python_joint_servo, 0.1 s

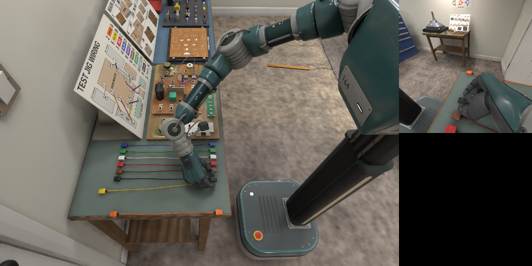R joints 52 22 -87 67 -65 67 130, 392 36 798, -59 -1 -81, 0 100 -1, 12, tips 14 28 124, 15 65 125, 6 44 74, -10 40 66, -22 39 59. Torso joints 778. Base. Camera 455 369 1550, -3 -57 -82, -100 3 1
arm.servo_j([0.916, 0.391, -1.516, 1.172, -1.132, 1.166, 2.263])
arm.gripper.move(0.012)
arm.move_thumb(0.014, 0.028, 0.124)
arm.move_index(0.015, 0.065, 0.125)
arm.move_middle(0.006, 0.044, 0.074)
arm.move_ring(-0.010, 0.040, 0.066)
arm.move_little(-0.022, 0.039, 0.059)
torso.move(0.778)
base.move(0.000, 0.000, 0.000)

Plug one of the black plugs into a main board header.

arm.servo_j([0.915, 0.389, -1.516, 1.167, -1.131, 1.167, 2.259])
arm.move_thumb(0.015, 0.028, 0.124)
arm.move_index(0.015, 0.066, 0.125)
arm.move_ring(-0.010, 0.040, 0.065)
arm.move_little(-0.021, 0.039, 0.059)
